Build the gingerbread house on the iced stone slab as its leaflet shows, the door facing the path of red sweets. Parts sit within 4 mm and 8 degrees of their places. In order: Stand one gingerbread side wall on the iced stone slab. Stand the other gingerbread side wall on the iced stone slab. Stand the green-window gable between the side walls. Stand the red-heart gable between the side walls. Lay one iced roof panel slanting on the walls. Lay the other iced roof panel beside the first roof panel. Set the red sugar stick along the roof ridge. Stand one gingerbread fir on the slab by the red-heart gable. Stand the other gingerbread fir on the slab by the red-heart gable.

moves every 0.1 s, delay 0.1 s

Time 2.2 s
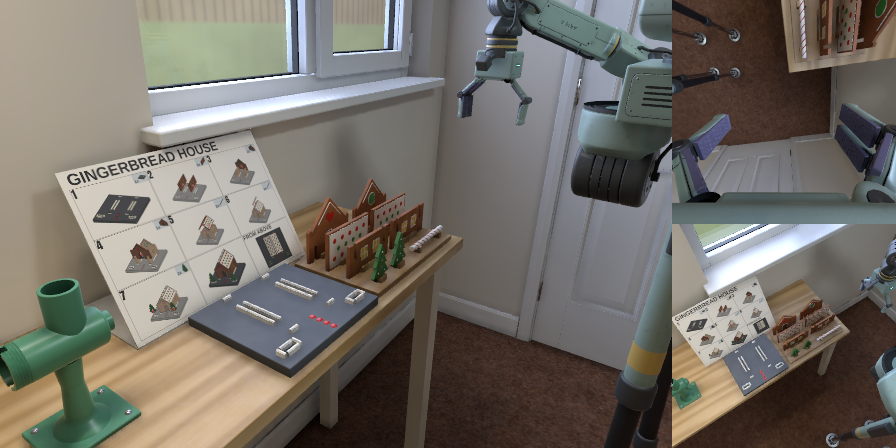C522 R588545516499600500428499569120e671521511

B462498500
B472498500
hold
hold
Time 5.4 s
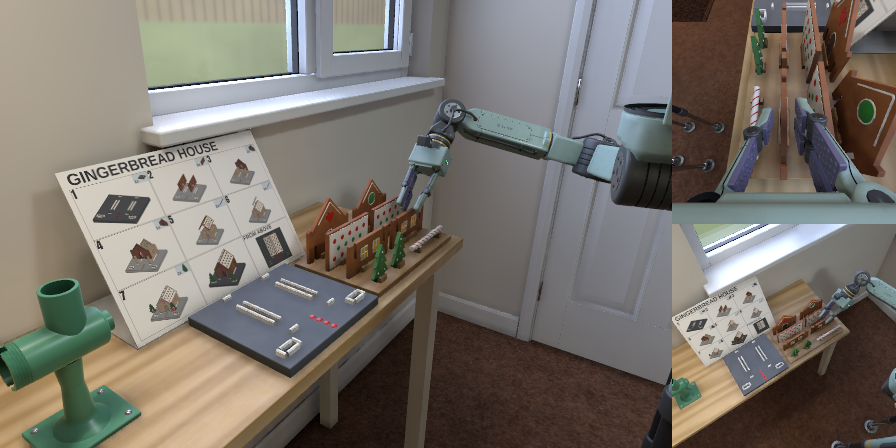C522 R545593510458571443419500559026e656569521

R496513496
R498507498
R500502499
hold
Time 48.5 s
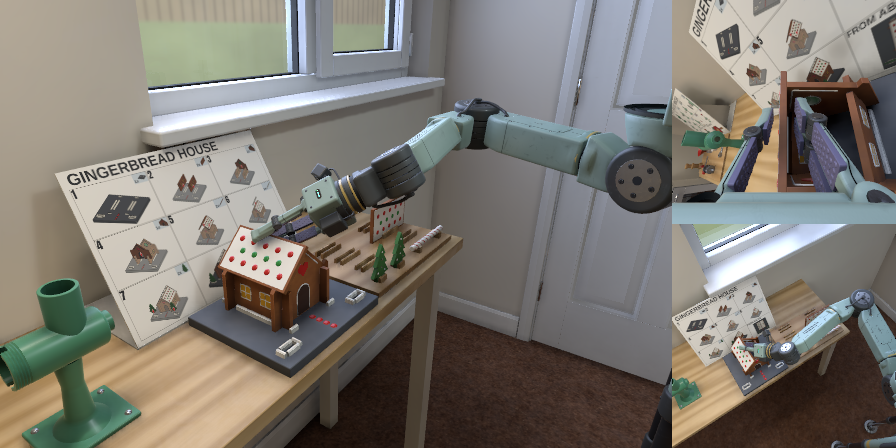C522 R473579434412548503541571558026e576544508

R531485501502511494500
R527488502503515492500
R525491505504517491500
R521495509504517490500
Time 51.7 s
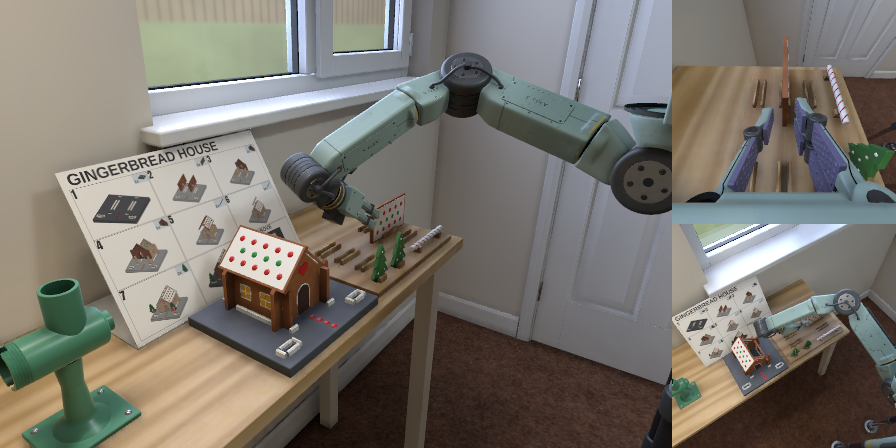C522 R517594495549556567581499441026e563523488

R507508509
R504505505
hold
hold
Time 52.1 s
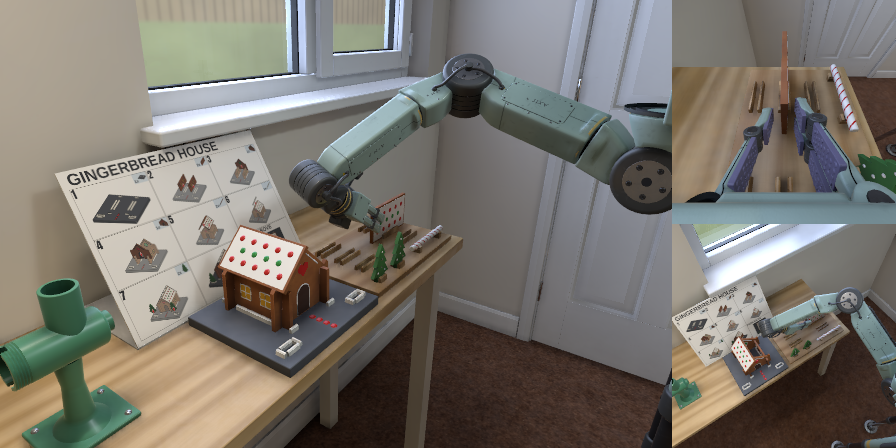C522 R520597499549556567581500441026e564523490

R500500500500500500481
hold
hold
hold
hold
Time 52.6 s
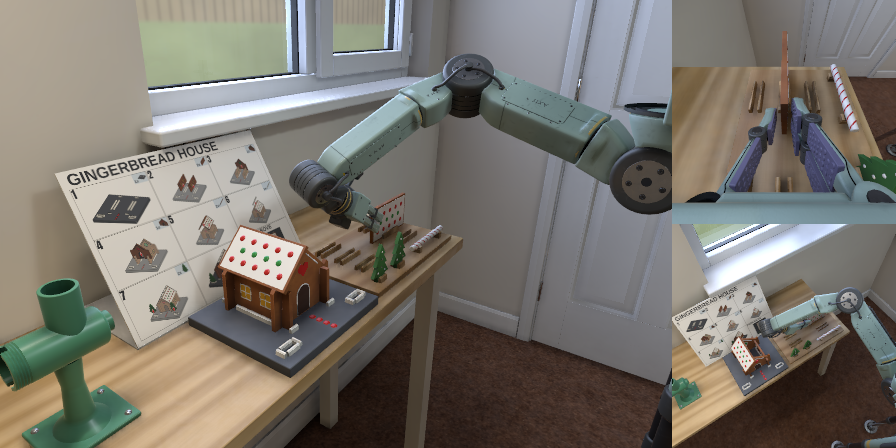C522 R520598499549556567581500441010e564523490

hold
R500497500
R500486500
R499476499500499499500
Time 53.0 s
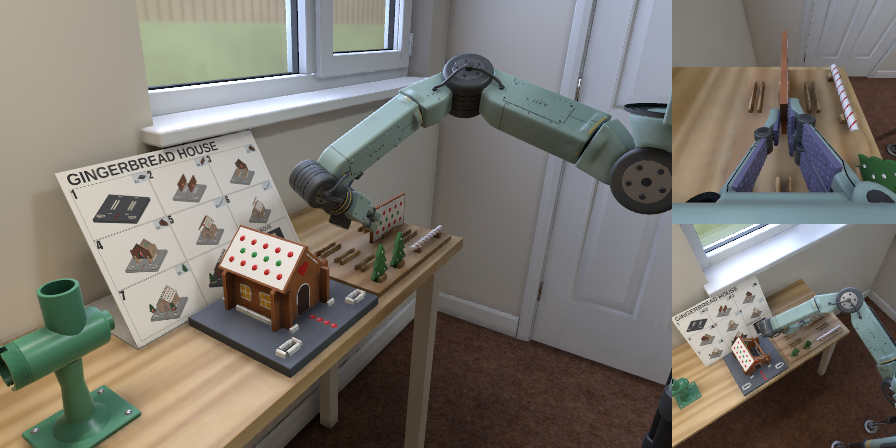C522 R520597499549556567581500441008e565523490

R497477490499494497500
R494484480498488494500
R491490475498485493500
R491494474498484493500
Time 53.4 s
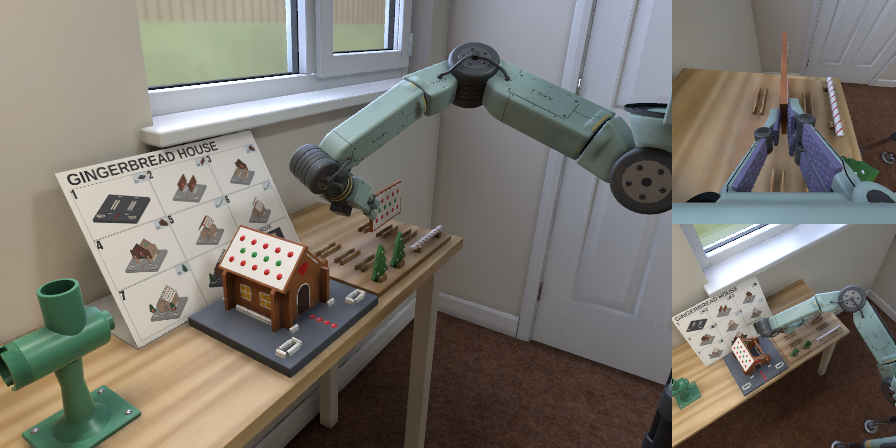C522 R518588493543555571587494452008e564517487

R492496474498483492500
R491496474498483492500
R491496473499483492500
R491496473499483492500
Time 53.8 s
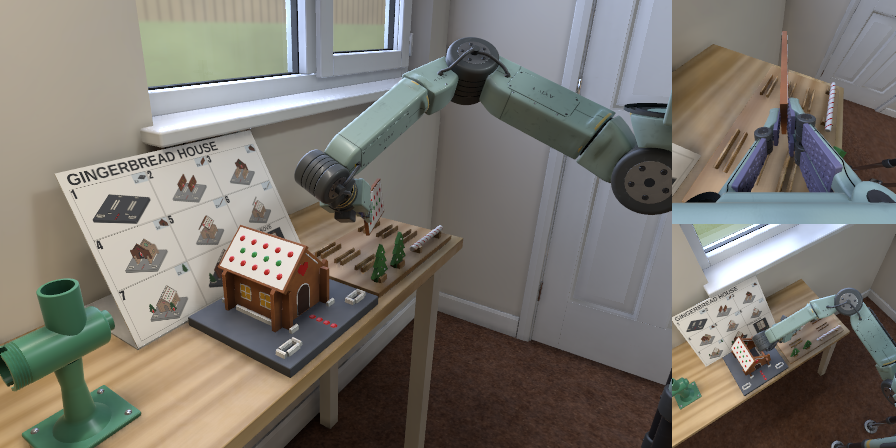C522 R515586483532554578595484472008e562516482

R491496473499484492500
R491496474499484493500
R491495473500483492500
R492495474501483492500
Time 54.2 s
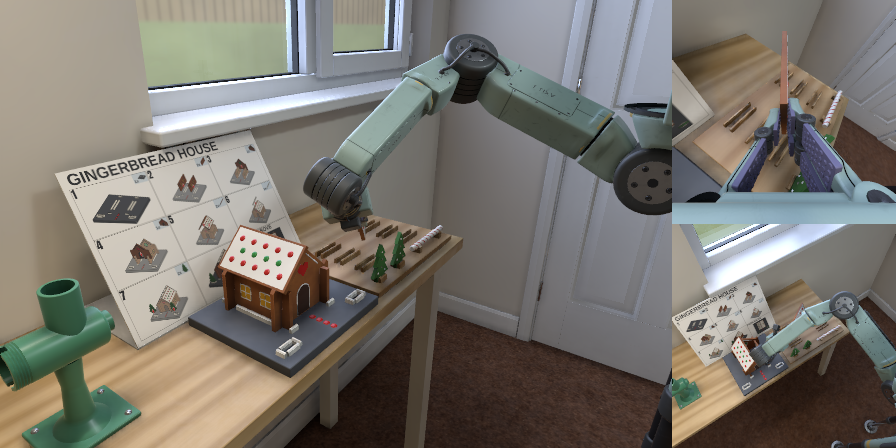C522 R510584470515552584596471500008e559514475

R491496474501484492500
R491496474502484492500
R491496474503484492500
R492496474503484492500
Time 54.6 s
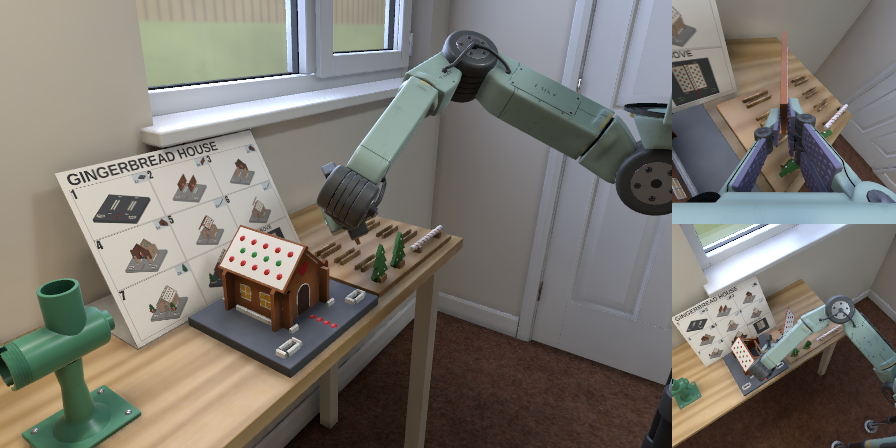C522 R506583460502549587590461520008e557513470

R492496474503484492500
R492496474504484492500
R491496475505484493500
R491496474505483493500
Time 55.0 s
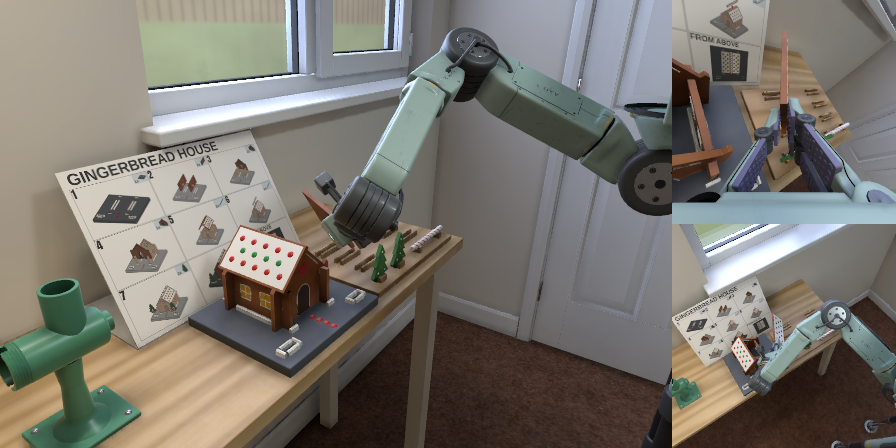C522 R502581447485545588575447540008e554511461

R492496475505484493500
R492495475506484493500
R492496475506484493500
R492496476505485493500
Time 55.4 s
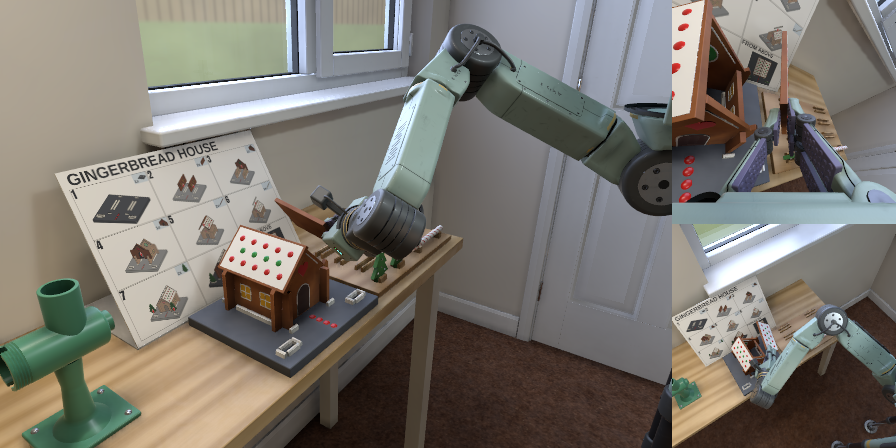C522 R498579436468541585557436552008e553510454

R493497480504488494500
R496498486503492496500
R498499493501495498500
R499499497
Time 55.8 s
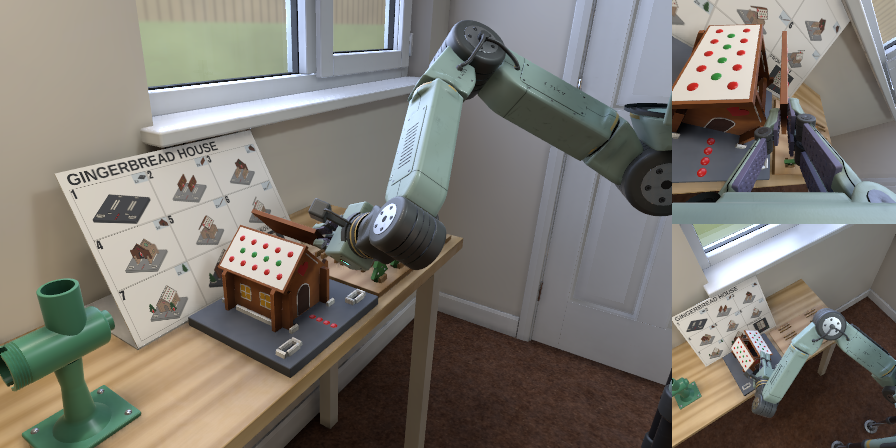C522 R495578429458539582543429556008e553509451

hold
hold
hold
R499506497500499500500
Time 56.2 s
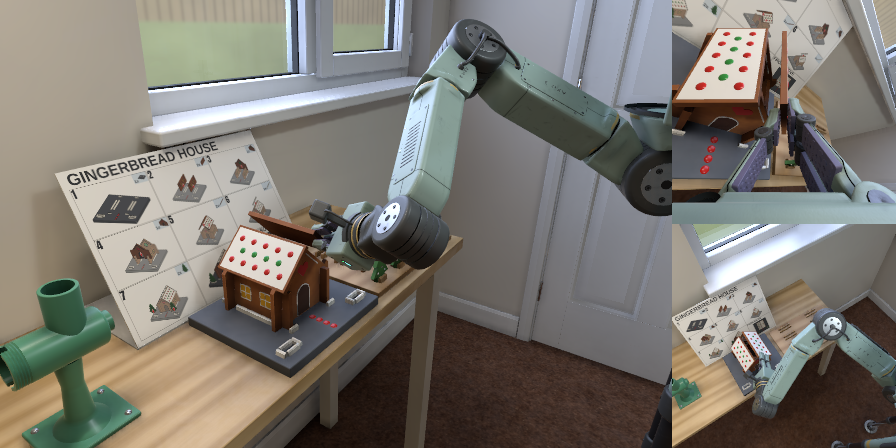C522 R495578428457540581542430557008e553509451

R498511494
R497511494
R497508496
R498504498500499501500
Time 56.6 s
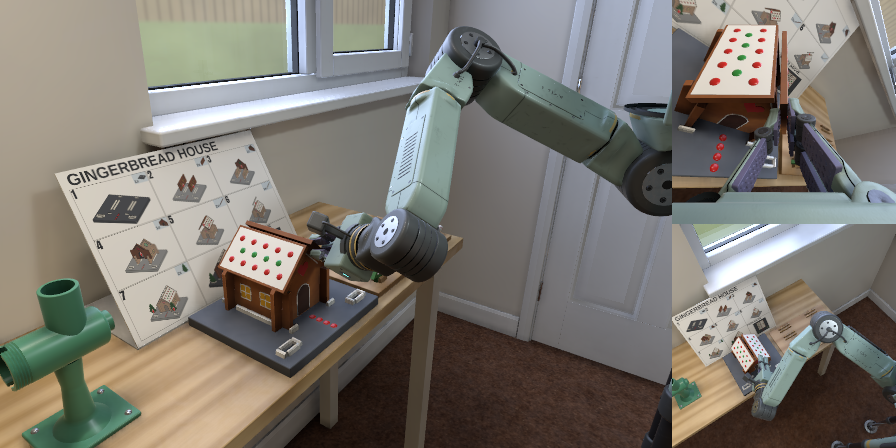C522 R494582426456540581541429557008e551512450

hold
R500500500500500500500
hold
R500500500500500500518
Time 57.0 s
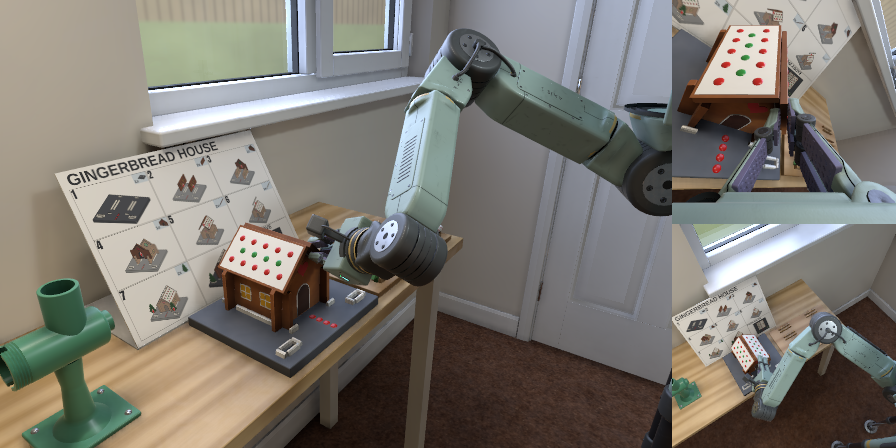C522 R494582426456540580541430558008e551512449

hold
hold
hold
hold
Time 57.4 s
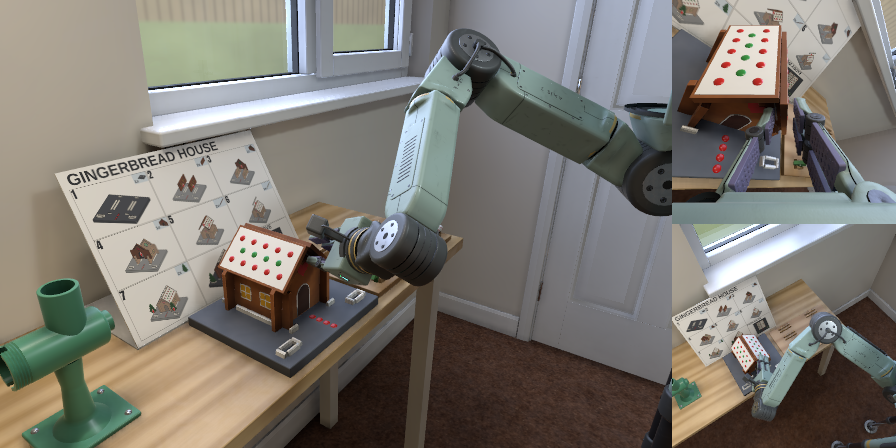C522 R494582426456540580541430558026e551512449

hold
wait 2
R508497490500499499500
R516494481499497497500
R524495480497494493500
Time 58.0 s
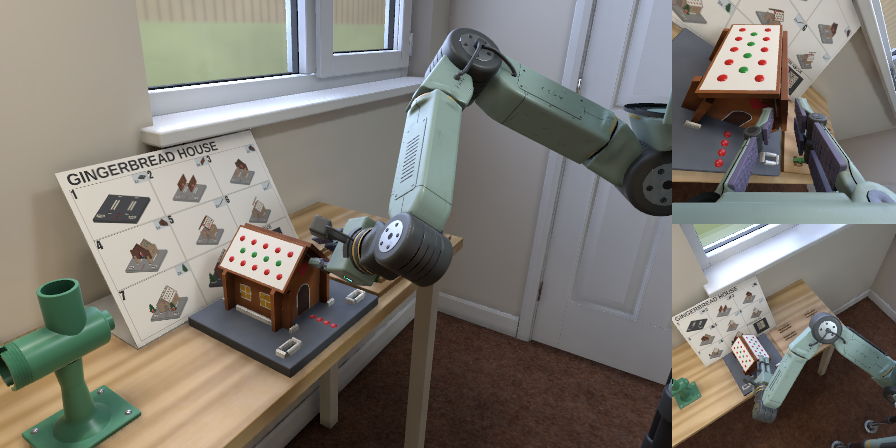C522 R496582423455541580540429559026e551512448

R530499487496491490500
R531502500495489488500e509494529
R530503511494488487500e511499544
R526505525495488487500e514506556
